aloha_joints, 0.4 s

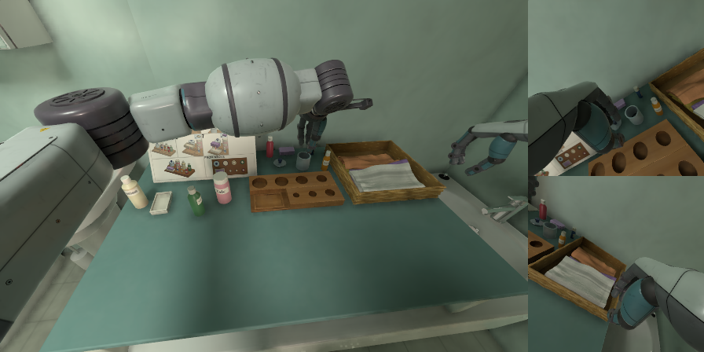R joints -19 80 60 107 81 -61 9, 616 -639 188, 5 0 -100, 100 0 5, 26, tips 22 35 153, 30 81 154, 6 82 155. L joints 122 8 -87 91 50 -88 82, 778 -214 185, 5 0 -100, -100 0 -5, 27, tips 21 -34 153, 30 -82 154, 6 -82 154. Torso joints 371. Base. Head -6 41. Camera 239 -9 528, 75 -7 -66, -10 -100 0
[2.123, 0.137, -1.510, 1.586, 0.881, -1.536, 1.434, 0.23, 0.021, -0.034, 0.153, 0.030, -0.082, 0.154, 0.006, -0.082, 0.154, -0.324, 1.397, 1.046, 1.865, 1.408, -1.071, 0.161, 0.22, 0.022, 0.035, 0.153, 0.030, 0.081, 0.154, 0.006, 0.082, 0.155, 0.371, 0.000, 0.000, 0.000, -0.099, 0.722]

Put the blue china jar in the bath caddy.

[2.104, 0.151, -1.507, 1.542, 0.892, -1.414, 1.273, 0.47, 0.021, -0.018, 0.153, 0.030, -0.098, 0.154, 0.006, -0.098, 0.154, -0.324, 1.397, 1.046, 1.866, 1.408, -1.071, 0.161, 0.23, 0.021, 0.034, 0.153, 0.030, 0.081, 0.154, 0.006, 0.082, 0.155, 0.371, 0.000, 0.000, 0.000, -0.100, 0.722]
